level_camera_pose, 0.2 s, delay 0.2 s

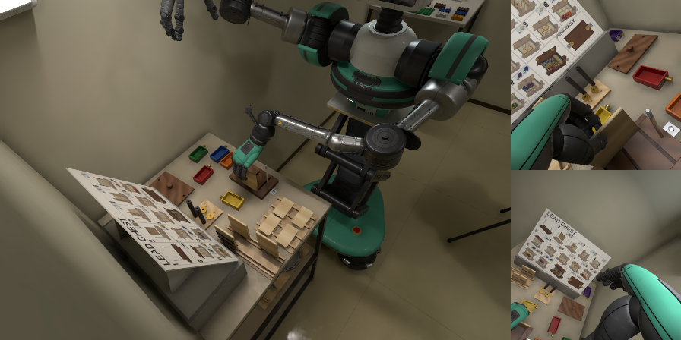R -165 283 678, 0 100 0, -67 0 -74, 96, tips 15 -12 123, 21 106 124, 4 106 125, -13 107 122, -28 104 102. L -109 762 622, -3 100 4, 83 1 56, 0, tips 20 -43 123, 22 -59 124, 4 -54 121, -12 -67 122, -28 -68 109. Base. Camera 1672, -7 78 63, 100 9 0
R459571419500600500433500426096t500500500i500500500m500500500r500500500l500500500 L473690406497600504583501556000t500500500i500500500m500500500r500500500l500500500 B500500500

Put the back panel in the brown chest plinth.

R459571420 L473691406t502472485i498516493m501510494
